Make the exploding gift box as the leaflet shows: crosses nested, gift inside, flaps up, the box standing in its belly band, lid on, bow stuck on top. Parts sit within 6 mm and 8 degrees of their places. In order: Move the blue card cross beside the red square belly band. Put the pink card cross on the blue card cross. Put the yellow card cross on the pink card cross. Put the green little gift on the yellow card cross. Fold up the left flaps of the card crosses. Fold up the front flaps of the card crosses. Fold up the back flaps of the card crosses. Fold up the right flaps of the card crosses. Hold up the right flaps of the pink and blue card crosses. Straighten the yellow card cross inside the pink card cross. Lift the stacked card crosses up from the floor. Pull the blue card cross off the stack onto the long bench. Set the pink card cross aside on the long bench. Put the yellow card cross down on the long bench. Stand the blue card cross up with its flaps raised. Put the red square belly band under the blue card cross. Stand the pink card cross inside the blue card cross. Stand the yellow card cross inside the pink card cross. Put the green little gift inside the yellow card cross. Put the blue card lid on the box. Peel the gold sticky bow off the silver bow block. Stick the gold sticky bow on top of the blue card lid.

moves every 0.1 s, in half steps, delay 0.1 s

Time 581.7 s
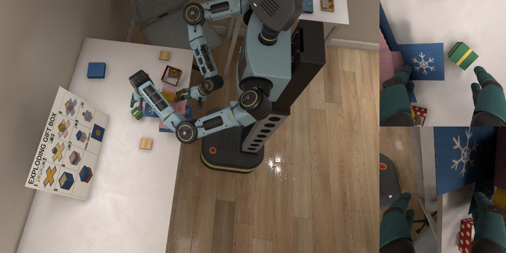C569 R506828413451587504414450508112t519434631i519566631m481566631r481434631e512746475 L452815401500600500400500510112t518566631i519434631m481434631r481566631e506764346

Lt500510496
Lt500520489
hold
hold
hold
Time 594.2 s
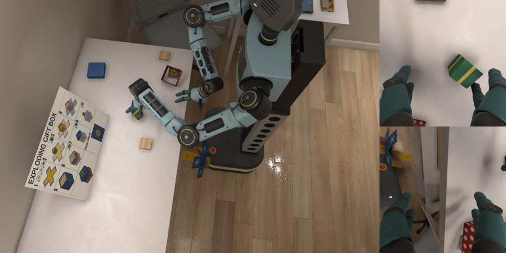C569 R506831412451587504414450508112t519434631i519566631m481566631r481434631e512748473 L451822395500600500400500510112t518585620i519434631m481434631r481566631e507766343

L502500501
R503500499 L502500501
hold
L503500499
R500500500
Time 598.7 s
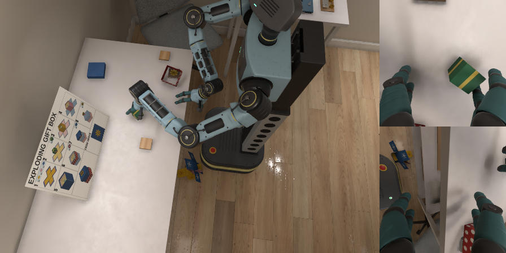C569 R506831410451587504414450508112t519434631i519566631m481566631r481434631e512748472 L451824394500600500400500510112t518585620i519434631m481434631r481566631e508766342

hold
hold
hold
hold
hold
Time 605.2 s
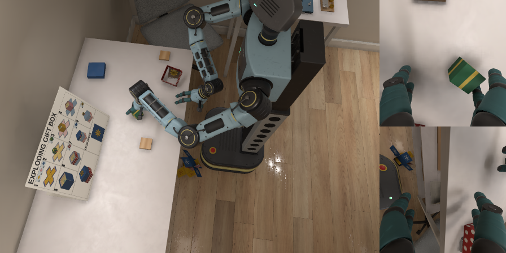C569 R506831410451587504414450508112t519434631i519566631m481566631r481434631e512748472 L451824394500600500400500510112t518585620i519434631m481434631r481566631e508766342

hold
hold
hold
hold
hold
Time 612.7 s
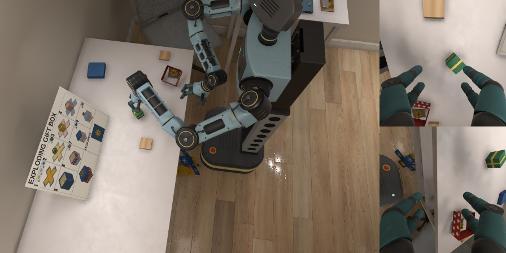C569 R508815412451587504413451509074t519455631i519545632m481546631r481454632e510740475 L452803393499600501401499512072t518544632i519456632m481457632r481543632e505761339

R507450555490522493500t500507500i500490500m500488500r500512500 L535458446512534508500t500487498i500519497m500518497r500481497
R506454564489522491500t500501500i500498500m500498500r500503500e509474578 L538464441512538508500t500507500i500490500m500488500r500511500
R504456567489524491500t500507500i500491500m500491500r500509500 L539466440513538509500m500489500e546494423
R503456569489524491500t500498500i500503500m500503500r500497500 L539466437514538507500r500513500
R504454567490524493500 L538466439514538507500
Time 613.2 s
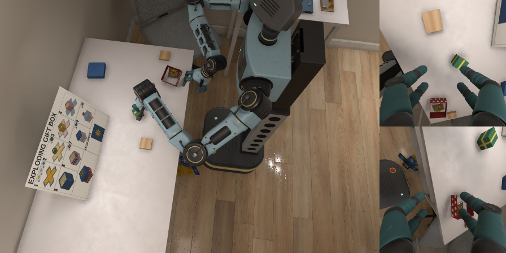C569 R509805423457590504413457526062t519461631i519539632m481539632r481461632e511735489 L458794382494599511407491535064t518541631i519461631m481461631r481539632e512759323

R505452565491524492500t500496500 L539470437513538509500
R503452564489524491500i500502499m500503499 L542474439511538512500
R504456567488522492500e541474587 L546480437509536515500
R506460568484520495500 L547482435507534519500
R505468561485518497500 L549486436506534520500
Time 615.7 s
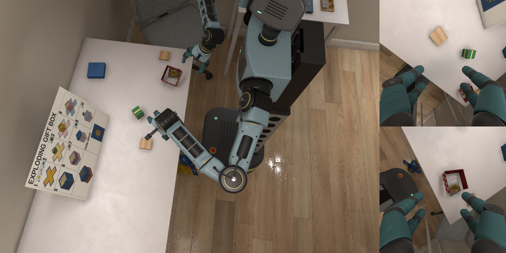C569 R510792443463593500419468550069t519457631i519543631m481543631r481457632e524729518 L473787360483595527434469569069t518543631i519458631m481457631r481543631e540741294

E578485
hold
hold
hold
hold
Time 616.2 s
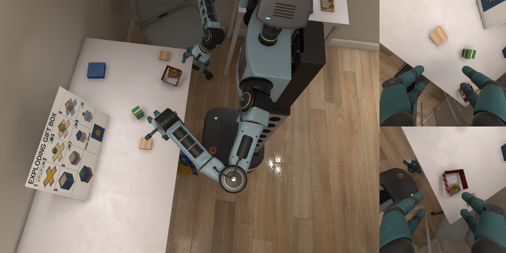C569 R510792443463593500419468550069t519457631i519543631m481543631r481457632e524729518 L473787360483595527434469569069t518543631i519458631m481457631r481543631e540741294

hold
hold
hold
hold
hold
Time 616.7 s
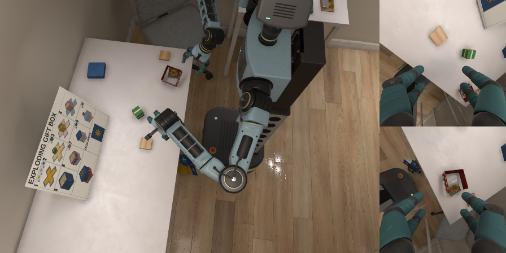C569 R510792443463593500419468550069t519457631i519543631m481543631r481457632e524729518 L473787360483595527434469569069t518543631i519458631m481457631r481543631e540741294

hold
hold
hold
hold
E495500
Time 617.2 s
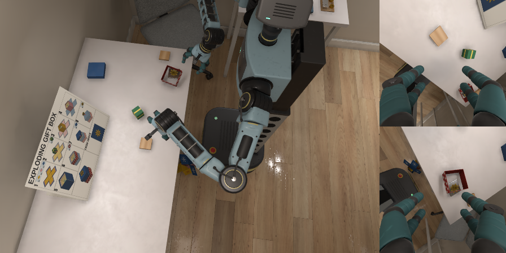C569 R510792443463593500419468550069t519457631i519543631m481543631r481457632e524729518 L473787360483595527434469569069t518543631i519458631m481457631r481543631e540741294

E482500
E463500
E440501
E417501
E394502
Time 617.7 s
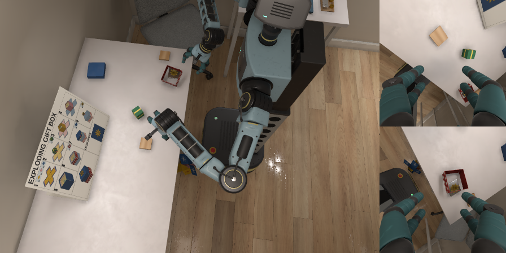C569 R510792443463593500419468550069t519457631i519543631m481543631r481457632e524729518 L473787360483595527434469569069t518543631i519458631m481457631r481543631e540741294

E374502
E356503
E340503
E328503
E319503
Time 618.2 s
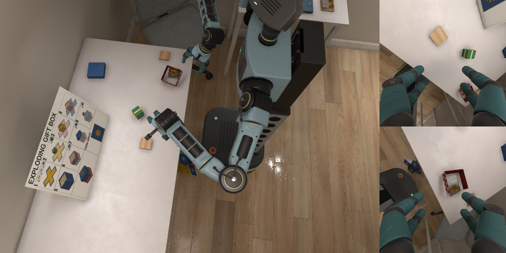C569 R510792443463593500419468550069t519457631i519543631m481543631r481457632e524729518 L473787360483595527434469569069t518543631i519458631m481457631r481543631e540741294

E313503
E310503
E311503
E316503
E324503
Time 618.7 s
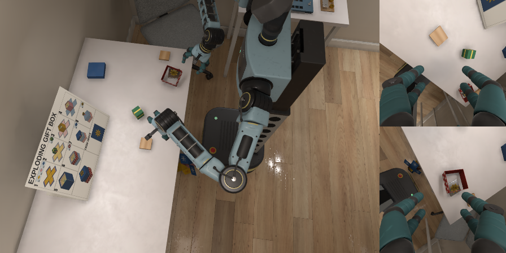C569 R510792443463593500419468550069t519457631i519543631m481543631r481457632e524729518 L473787360483595527434469569069t518543631i519458631m481457631r481543631e540741294

E336503
E350503
E367502
E387502
E409501
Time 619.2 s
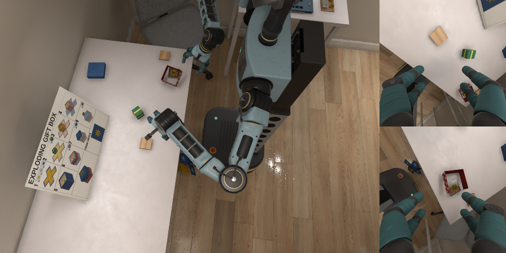C569 R510792443463593500419468550069t519457631i519543631m481543631r481457632e524729518 L473787360483595527434469569069t518543631i519458631m481457631r481543631e540741294

E432501
E457501
hold
hold
hold
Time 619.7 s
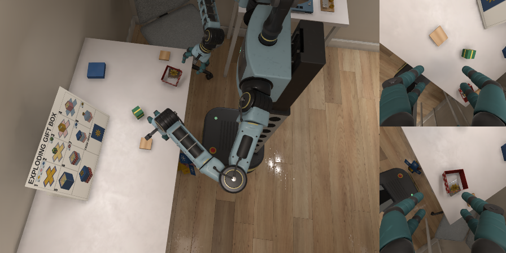C569 R510792443463593500419468550069t519457631i519543631m481543631r481457632e524729518 L473787360483595527434469569069t518543631i519458631m481457631r481543631e540741294

hold
hold
hold
hold
hold
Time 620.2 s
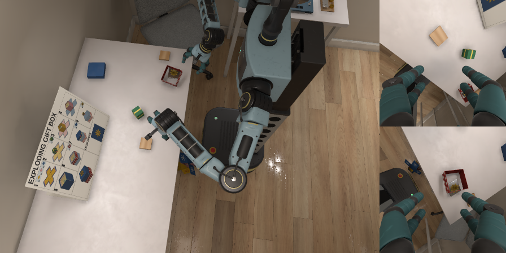C569 R510792443463593500419468550069t519457631i519543631m481543631r481457632e524729518 L473787360483595527434469569069t518543631i519458631m481457631r481543631e540741294

hold
hold
hold
hold
hold
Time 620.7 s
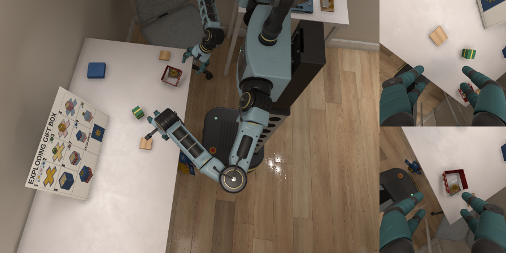C569 R510792443463593500419468550069t519457631i519543631m481543631r481457632e524729518 L473787360483595527434469569069t518543631i519458631m481457631r481543631e540741294

hold
hold
hold
B494500500
B481500500
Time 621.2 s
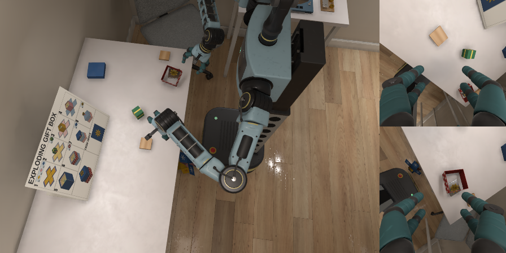C569 R510792443464593500419468550069t519457631i519543631m481543631r481457632e524729518 L473787360483595527434469569069t518543631i519458631m481457631r481543631e540741294

B466500500
B453500500
B445500500
B444500500
B450500500
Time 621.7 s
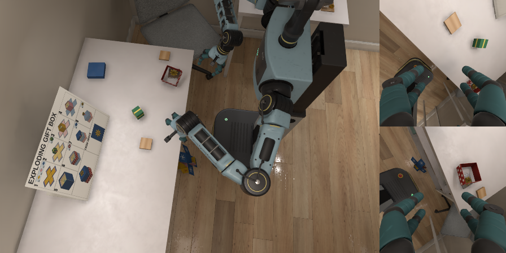C569 R532792440463593500419468550069t519457631i519543631m481543631r481457632e542729515 L495786357483595527434469569069t518543631i519458631m481457631r481543631e559740291

B462500500
B477500500
B490502500
B490508500
B479517500
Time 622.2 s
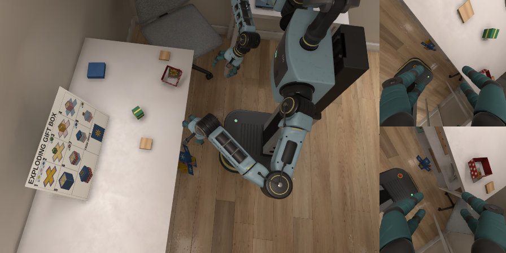C569 R546792438463593500419468550069t519457631i519543631m481543631r481457632e559729513 L509786355483595527434469569069t518543631i519458631m481457631r481543631e575741289

B466526500
B458533500
B454536500
B454536500
B459533500
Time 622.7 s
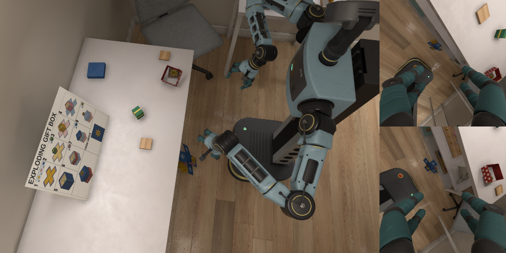C569 R564792419463593500419468550069t519457631i519543631m481543631r481457632e575729497 L527786337483595527434468569069t518543631i519458631m481457631r481543631e591740273

B467526500
B478517500
hold
hold
hold
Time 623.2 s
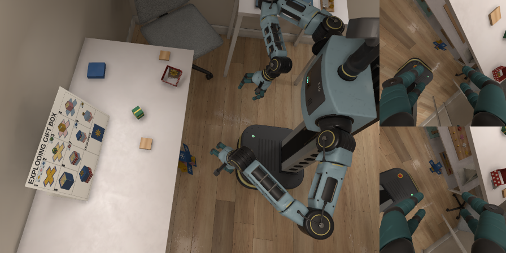C569 R575792408463593500419468550069t519457631i519543631m481543631r481457632e588729484 L538786325483595527434468568069t518543631i519458631m481457631r481543631e604741260

hold
hold
hold
hold
hold
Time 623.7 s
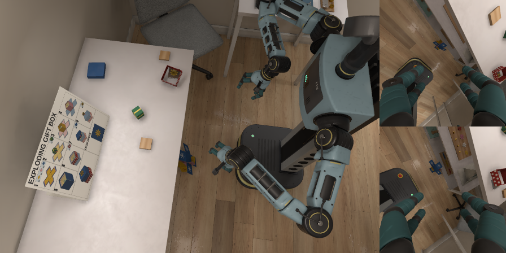C569 R574792409463593500419468550069t519457631i519543631m481543631r481457632e588729484 L537787326483595527434469569069t518543631i519458631m481457631r481543631e604740260

hold
hold
hold
E510501
E530503
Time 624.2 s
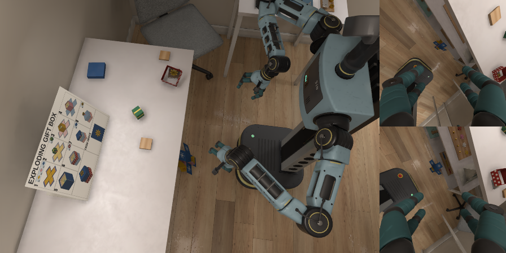C569 R574792409463593500419468550069t519457631i519543631m481543631r481457632e588729484 L537787326483595527434469569069t518543631i519458631m481457631r481543631e604741260

E558506
E588510
E616513
E640516
E657518
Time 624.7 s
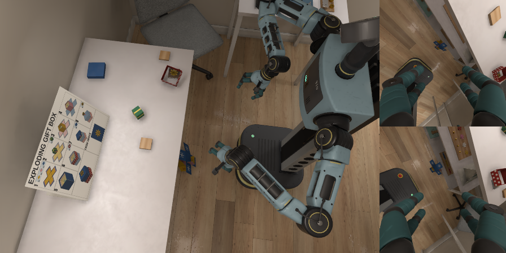C569 R574792409463593500419468550069t519457631i519543631m481543631r481457632e588729484 L537787326483595527434469569069t518543631i519458631m481457631r481543631e604741260

E667519
E669519
E664519
E652517
E632515
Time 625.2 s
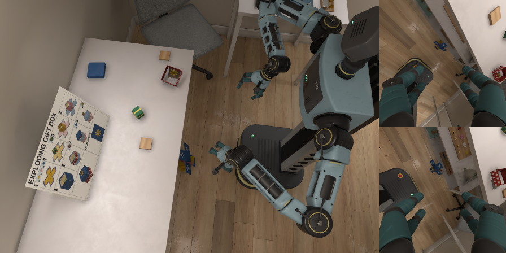C569 R574792409463593500419468550069t519457631i519543631m481543631r481457632e588729484 L537787326483595527434469569069t518543631i519458631m481457631r481543631e604741260

E607512
E576509
E544505
hold
hold
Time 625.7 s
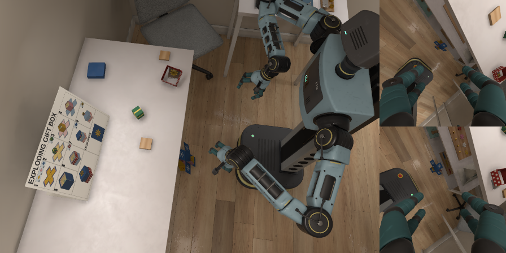C569 R574792409463593500419468550069t519457631i519543631m481543631r481457632e588729484 L537787326483595527434469569069t518543631i519458631m481457631r481543631e604741260

hold
hold
hold
hold
hold
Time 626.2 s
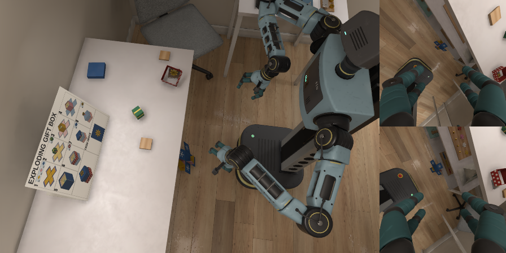C569 R574792409463593500419468550069t519457631i519543631m481543631r481457632e588729484 L537787326483595527434469569069t518543631i519458631m481457631r481543631e604741260

hold
hold
hold
hold
hold
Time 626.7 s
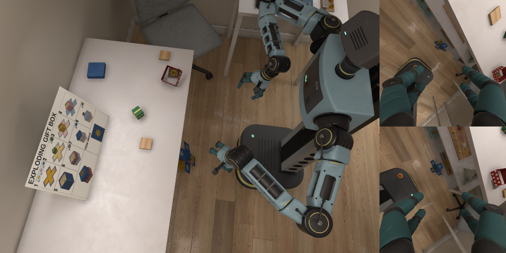C569 R574792409463593500419468550069t519457631i519543631m481543631r481457632e588729484 L537787326483595527434469569069t518543631i519458631m481457631r481543631e604741260

hold
hold
hold
hold
hold
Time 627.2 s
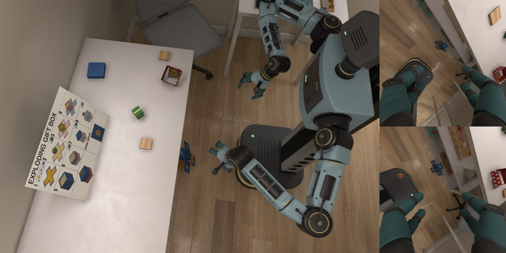C569 R574792409463593500419468550069t519457631i519543631m481543631r481457632e588729484 L537787326483595527434469569069t518543631i519458631m481457631r481543631e604741260

hold
hold
hold
hold
hold
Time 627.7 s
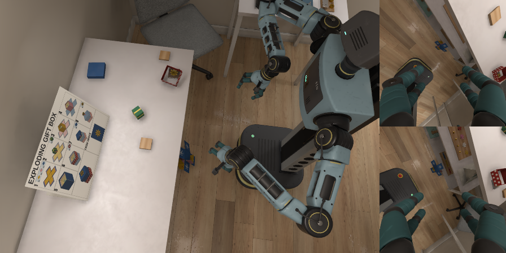C569 R574792409463593500419468550069t519457631i519543631m481543631r481457632e588729484 L537787326483595527434469569069t518543631i519458631m481457631r481543631e604741260

hold
hold
hold
R502504500 L504504500
R502512500e500514500 L504512500e498514502
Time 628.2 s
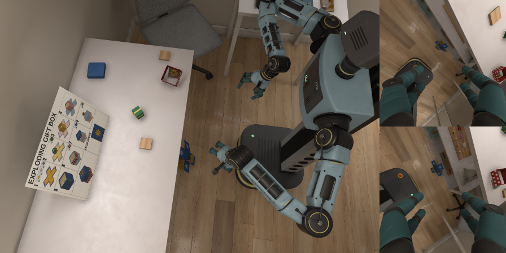C569 R574792409463593500419468550069t519457631i519543631m481543631r481457632e588729484 L537787326483595527434469569069t518543631i519458631m481457631r481543631e604741260

R502522500e500524500 L502522500e498526502
R502530502e500532502 L502530502e498538502
R502538502e502538502 L502536502e498544502
R502546502e500546500 L502544502e498548500
R504554500e500554500 L502552500e498554500
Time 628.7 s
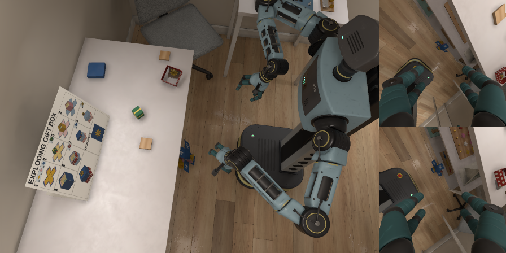C569 R574798409464593500419468550069t519457631i519543631m481543631r481457632e588733484 L537792326483595527434469569069t518543631i519458631m481457631r481543631e604745260

R504560500e500560500 L502560500e500560500
R502568500e500564500 L502566500e500562500
R502566502e500564500 L502564502e500562502
R502558502e500556500 L504556502e500556502
R502548502e500548500 L504548502e500550500
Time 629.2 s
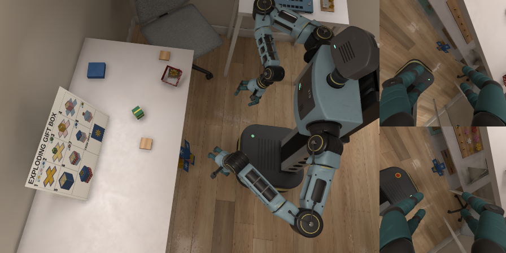C569 R574811409463593500419468550069t519457631i519543631m481543631r481457632e587745484 L537805326483595527434469569069t518543631i519458631m481457631r481543631e604757260

R502548502e500548500 L504548500e498550500
R502554500e500554500 L502554500e498556500
R502556500e500560500 L502556500e498560502
R502554500e500558500 L502554500e498560502
R502554502e500556500 L502554500e498560502
